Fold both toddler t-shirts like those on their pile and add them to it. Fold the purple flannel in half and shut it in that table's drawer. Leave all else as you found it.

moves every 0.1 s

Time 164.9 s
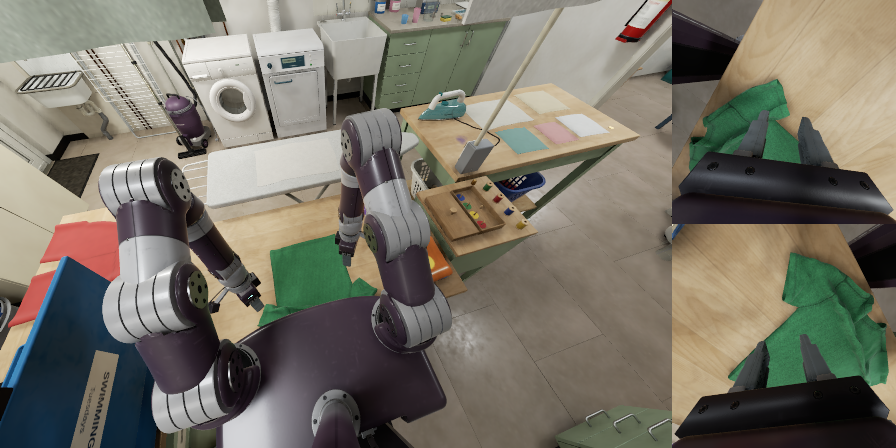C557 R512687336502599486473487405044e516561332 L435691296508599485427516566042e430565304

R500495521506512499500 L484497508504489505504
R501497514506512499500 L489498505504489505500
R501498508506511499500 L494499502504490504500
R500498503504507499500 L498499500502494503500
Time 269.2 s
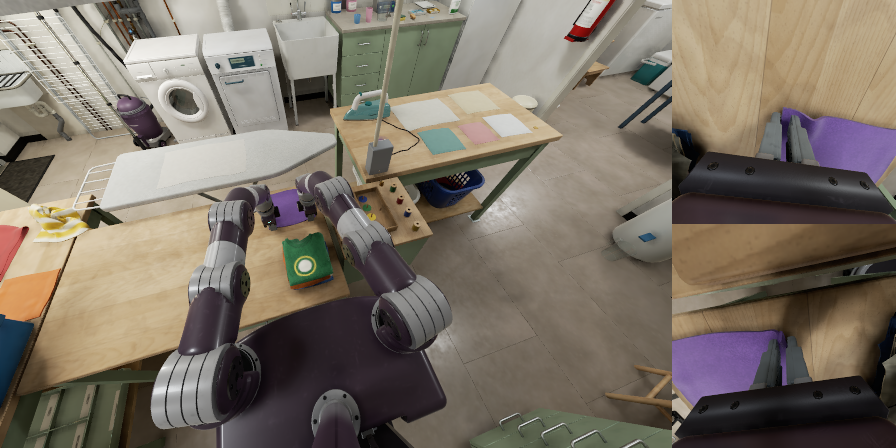C557 R471711395498600504531504405012e499613344 L431711382498600504469496595013e439612324

R501503499500500499495 L499501501500500500495
R501503500
R501503499 L499501501
R501503500
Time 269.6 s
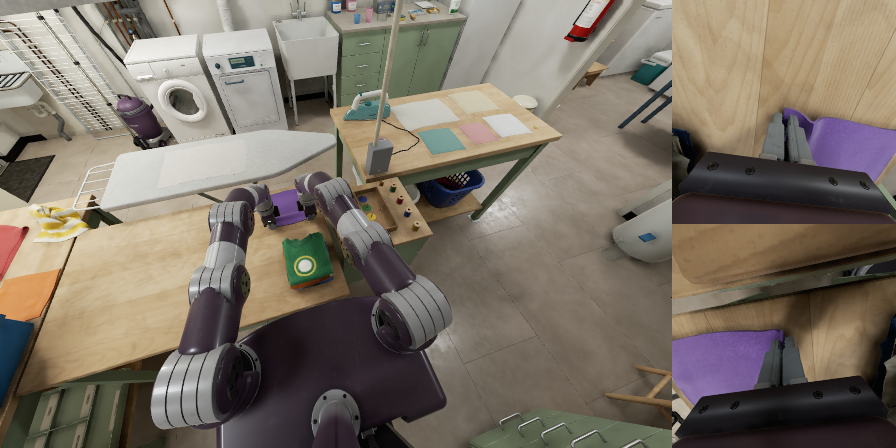C557 R470711396499600504531504405006e499613344 L430710382499600504469496595009e438613324

L500501501
hold
hold
hold
R501500499500500500500 L500499500
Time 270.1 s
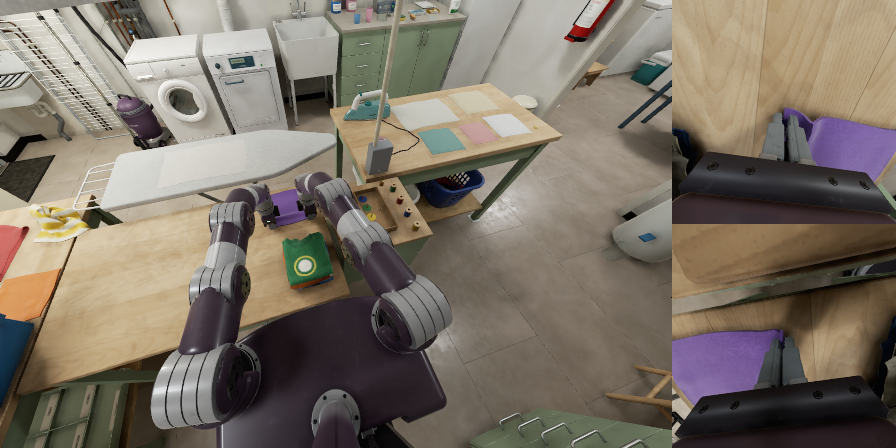C557 R470711396499600504531504405006e499614344 L430710383499600504469496595009e438614324

R501497499501500501500 L500495500501500501500
R501492499502500501500 L500491499502500501500
R501487499 L500486499502500501500
R501482498502500500495 L500482498502500500495
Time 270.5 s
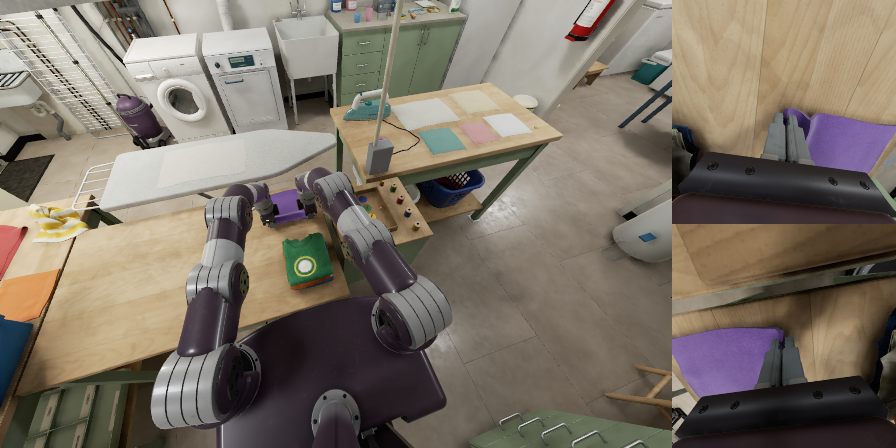C557 R471707395498600506531506405006e499609343 L431707382498600506469493595006e439608323

R501480498502500500500 L501481498502500500500
R500481498502500500500 L500482499502500501500
R500484499502500501500 L500484499502500501500
R500488499502500501500 L500487499
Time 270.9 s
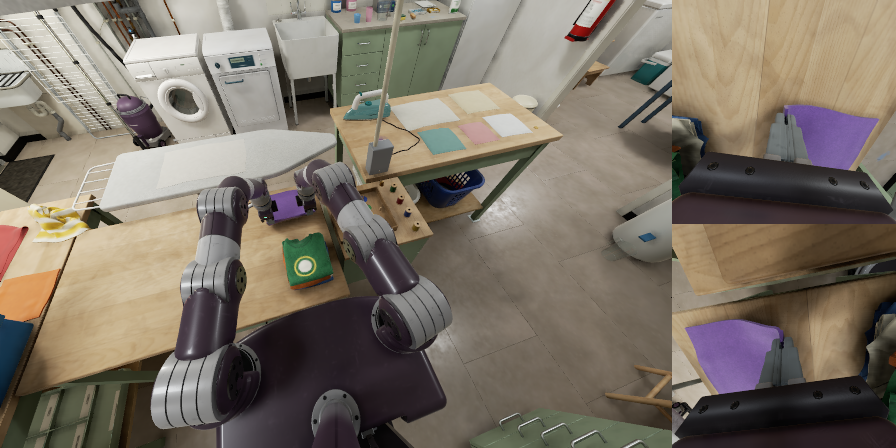C557 R471700395496600509531510405004e499600342 L431700382497600509469490595003e439600323

R501491499 L501491499501500501500
R501495499501500500500
L500498499501500500500
R500499499
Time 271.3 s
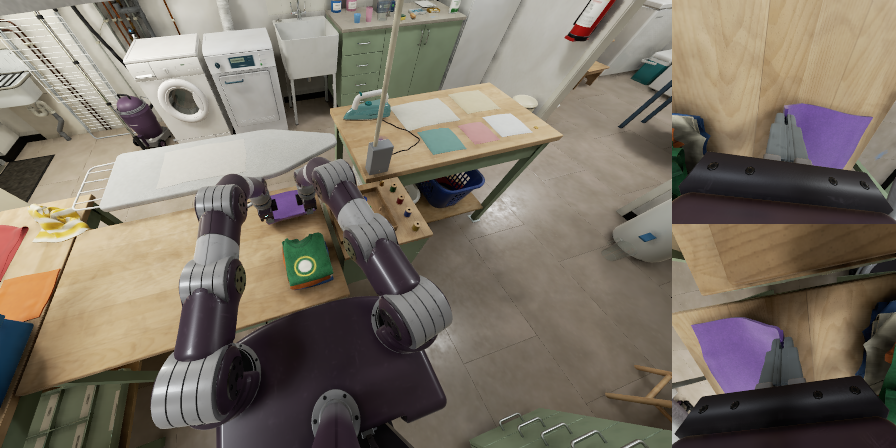C557 R471699395496599510531510405004e500598342 L431698382497599510469490594003e439598322

R500499499501500500500
hold
hold
R500494500502500501500 L500494499502500501500
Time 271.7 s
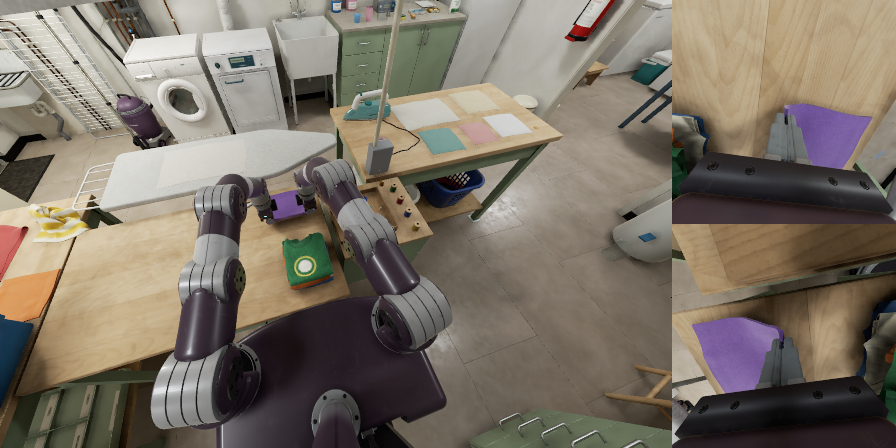C557 R471699395496599510531511406004e500598342 L431698382497599510469489594003e439597322

R500489500504500501500 L500488500504500501500
R500480501504500501500 L500479501504500501500
R500474501504500501500 L500473501504500502500
R500468503504500501500 L499468502504500502500
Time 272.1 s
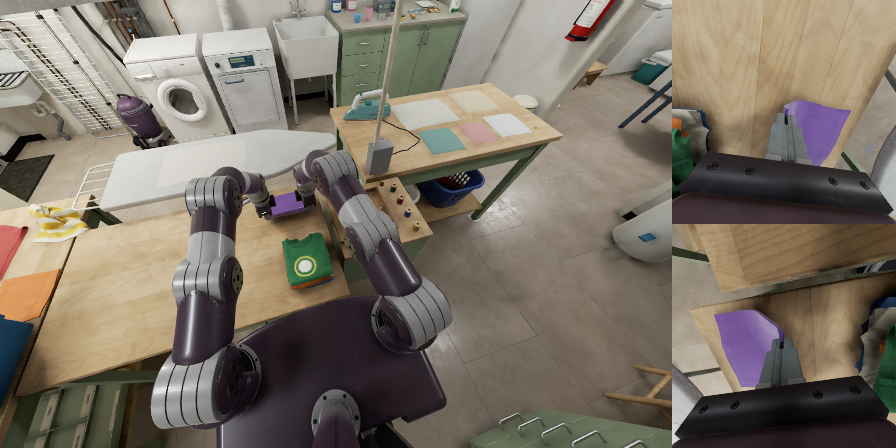C557 R471690396495599516531517406004e500590340 L430690383494599516469483594003e440590321

R500466503504500501500 L499466503504500501500
R500465503504500501500 L499466503504500501500
R499466502504500501500 L499467502504500502500
R499467502505500501500 L500467502504500502500
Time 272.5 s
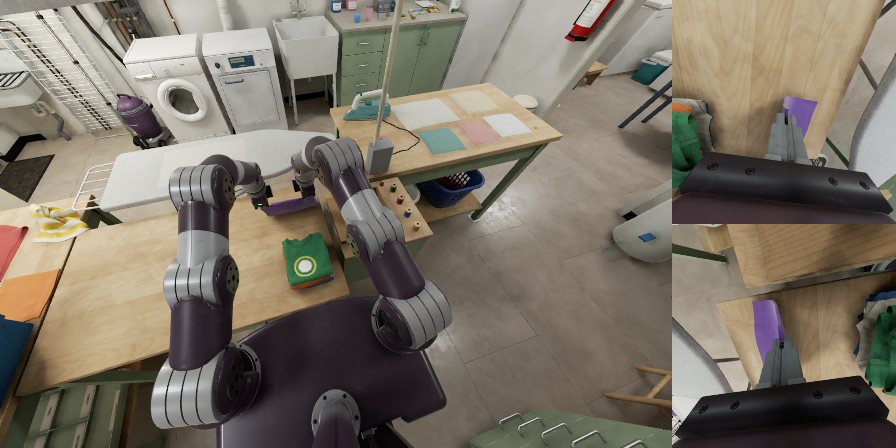C557 R470676398493597522530523407004e502579337 L430676384492597522470477592003e440579317

R499468502505500501500 L500468502505500501500
R499467502505500502500 L500468502505500501500
R499466502505500502500 L499466502505500502500
R500466502506500502500 L499466501505500502500
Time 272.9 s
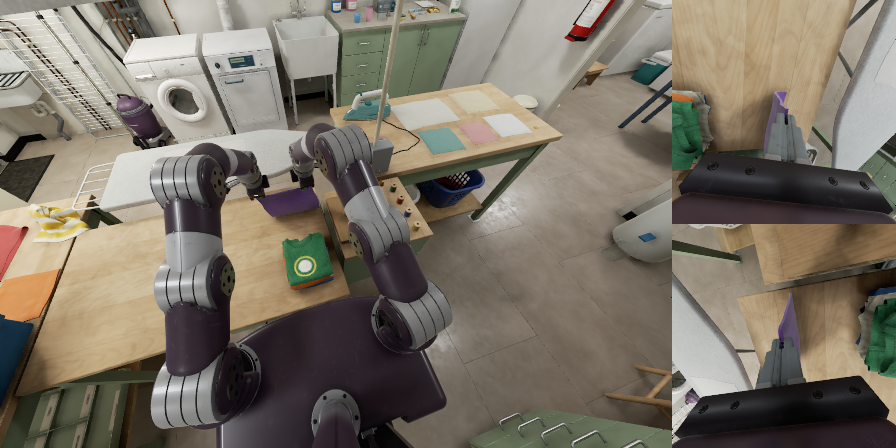C557 R470663399490595528529530409004e504570333 L429662386490595529470470591003e441569312

R500467501506500501500 L500467501505500502500
R500469501505500501500 L500470501505500502500
R500473501505500501500 L499474501505500502500
R500481501505500502500 L500481501505500501500
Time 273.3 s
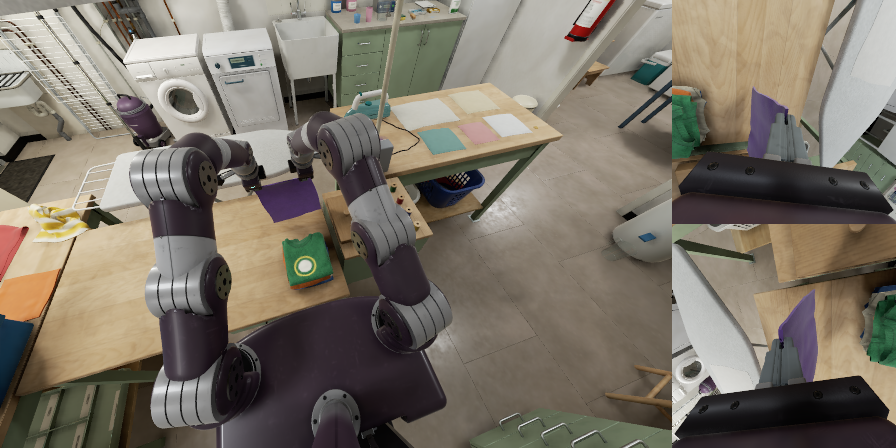C557 R470651400488593535529537412004e506562328 L429651387488593535471463588003e442562307

R499487500505500502500 L500487501505500501500
L500493500
R500497499502500500500
hold
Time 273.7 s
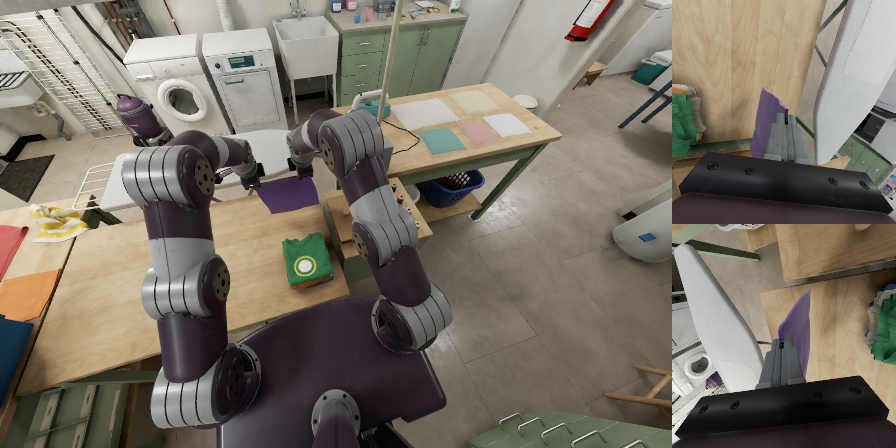C557 R469649400487591539528541413004e507560326 L429648387487591538471460587003e442560305

hold
hold
hold
hold
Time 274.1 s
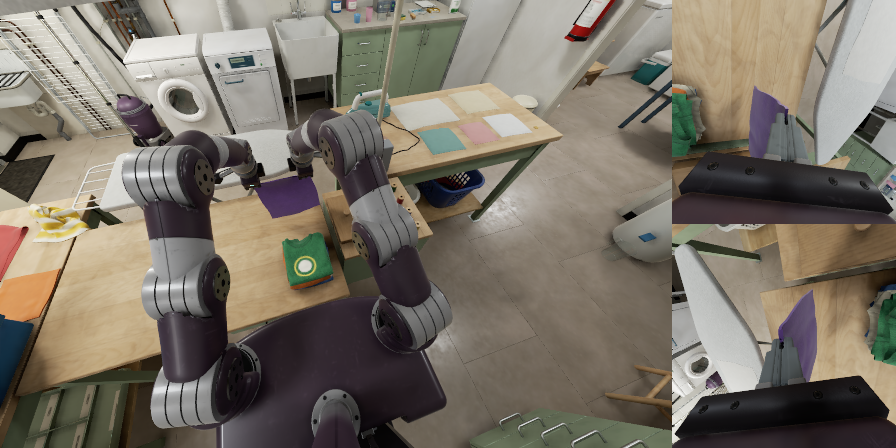C557 R469649400487591539528541413004e507560326 L429649387487591538471460587003e443560305

hold
hold
hold
hold
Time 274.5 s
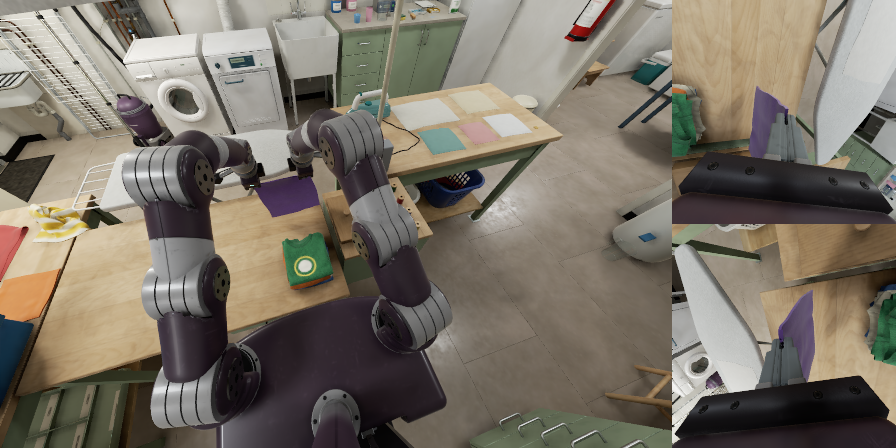C557 R469649400487591539528541413004e507560326 L429649387487591538471460587003e443560305

hold
hold
hold
hold
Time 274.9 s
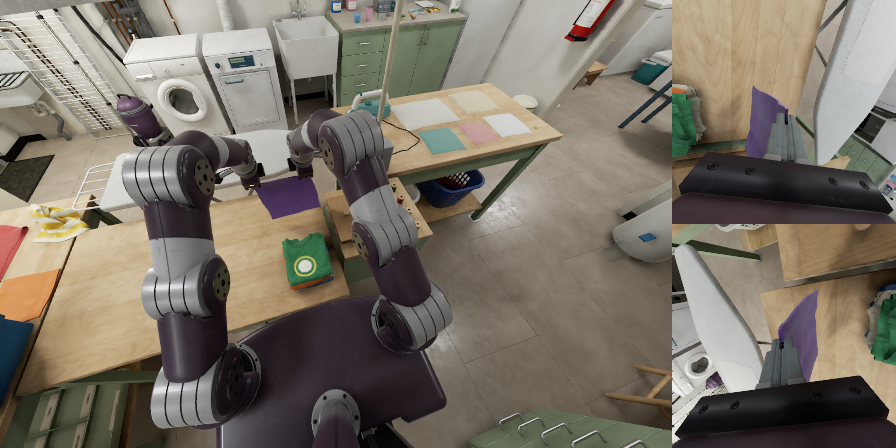C557 R469649400487591539528541413004e507560326 L429649387487591538471460587003e443560305

hold
hold
hold
hold
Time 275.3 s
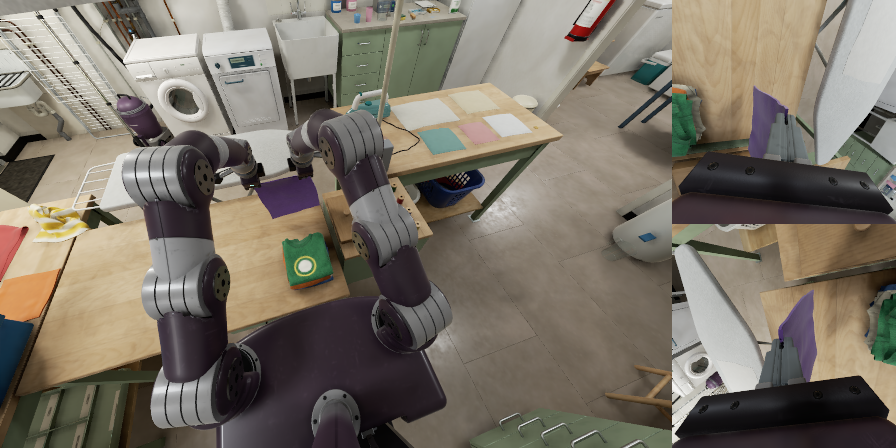C557 R469649400487591539528541413004e507560326 L429649387487591538471460587003e443560305

hold
hold
hold
hold
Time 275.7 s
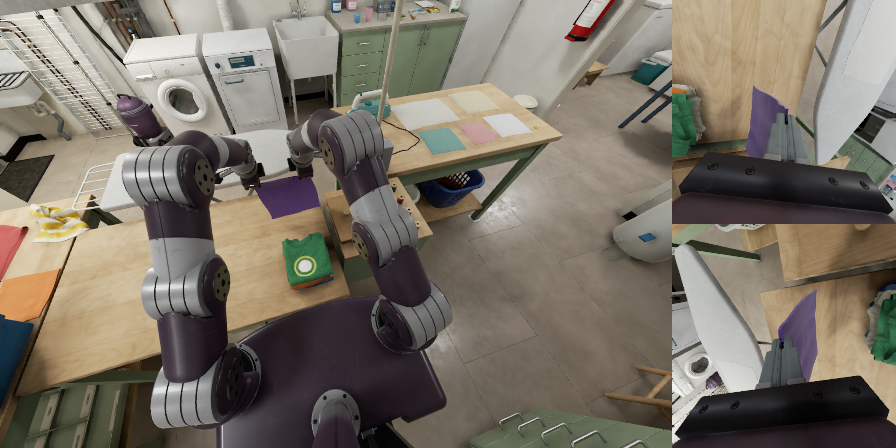C557 R469649400487591539528541413004e507560326 L429649387487591538471460587003e443560305

hold
hold
hold
hold
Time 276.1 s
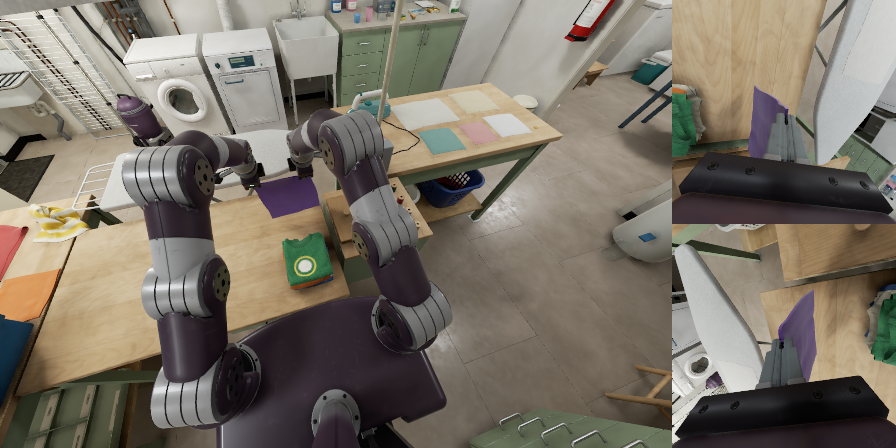C557 R469649400487591539528541413004e507560326 L429649387487591538471460587003e443560305

hold
hold
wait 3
B500501500
B497508500
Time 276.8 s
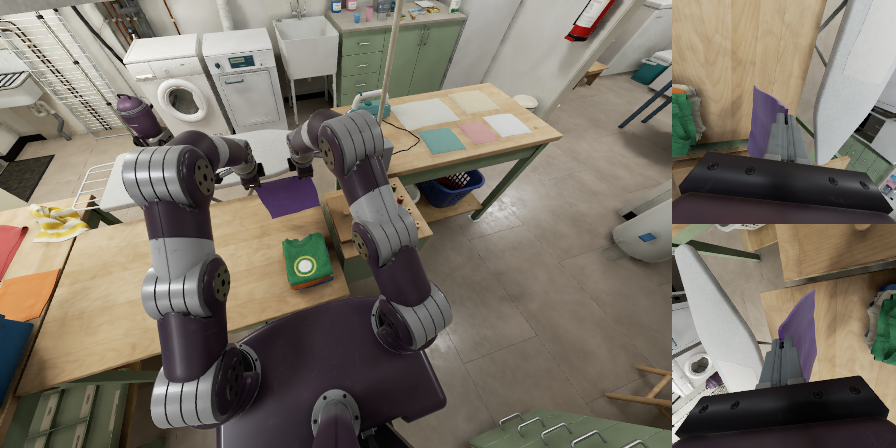C557 R469649400487591539528541413004e507560326 L429649387487591538471460587003e442560305

B493518500
L498499497501500500500 B488530500
B485540501
B481550501
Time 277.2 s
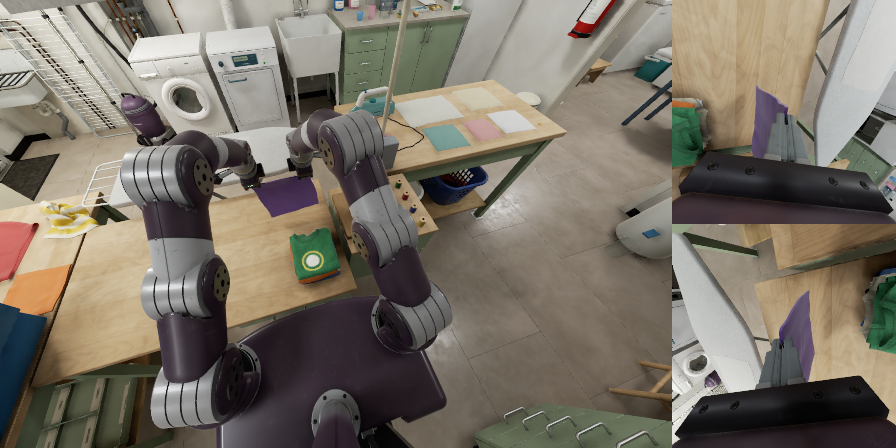C557 R468649399487591539528541413004e505559325 L428649386487591539472459587003e441559304

B479556501
B477561501
B476563501
B476563501
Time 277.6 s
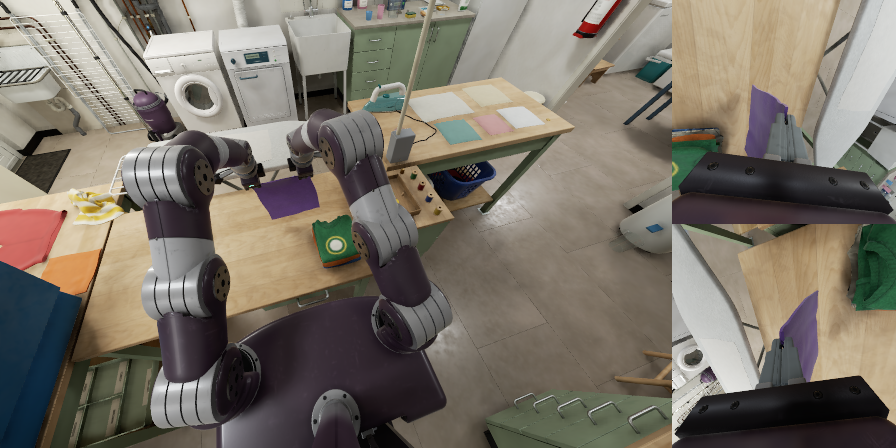C557 R469649400487591539528541413004e507560326 L429649387487591539471459587003e443560305

B476561501
B478555501
B481549501
B485540501
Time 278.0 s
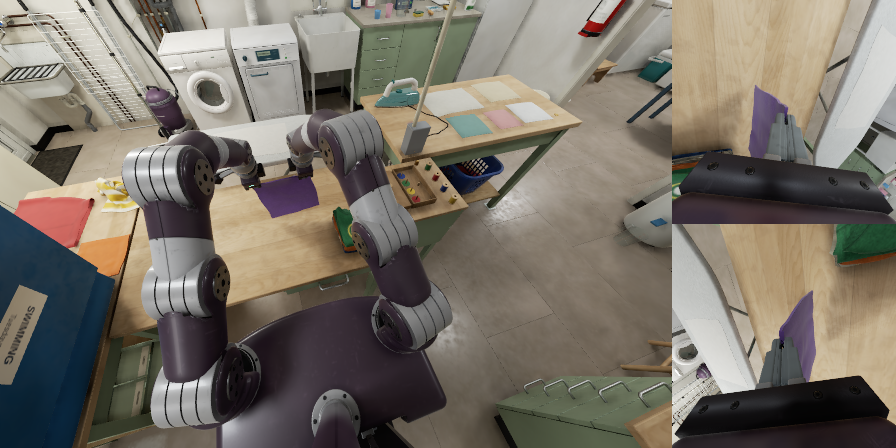C557 R470649400488591539528541413004e508560327 L429649387487591539471459587003e443560306

B489529500
B493518500
R503499501
hold
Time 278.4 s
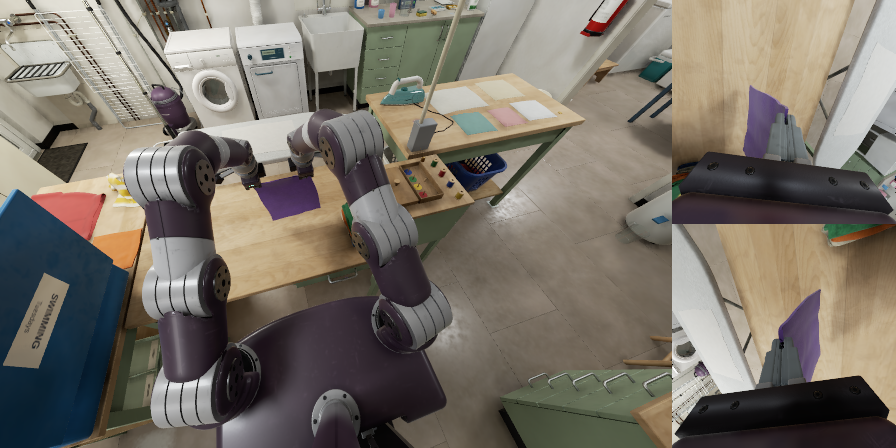C557 R470649400488591539528541413004e508560327 L430649388487591539471459587003e444560306

hold
hold
hold
hold
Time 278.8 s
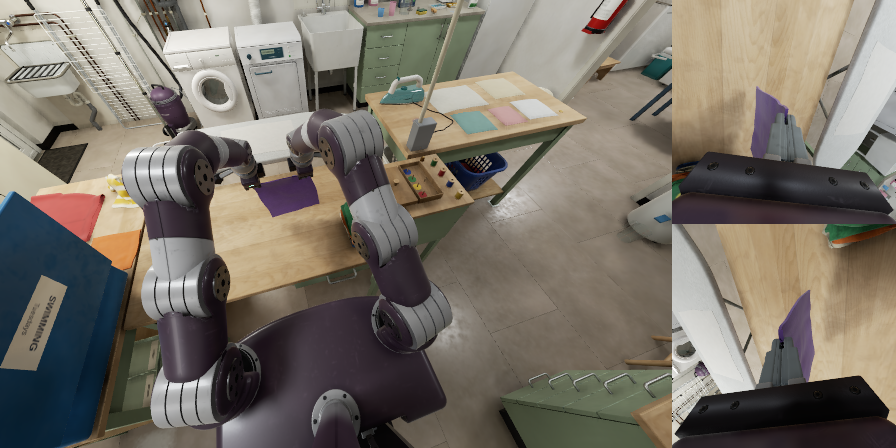C557 R469649400487591539528541413004e507560326 L429649387487591539471459587003e442560305

hold
hold
hold
hold
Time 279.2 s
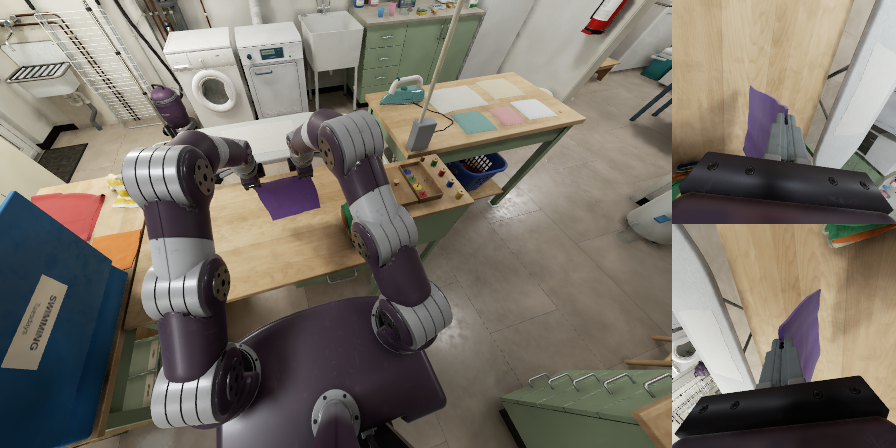C557 R469649400487591539528541413004e507560326 L429649387487591539471459587003e442560305

hold
R502500495500500500500 L502499495500500500500
R503501491 L503500491
R506503485499500500500 L506502485499500500500
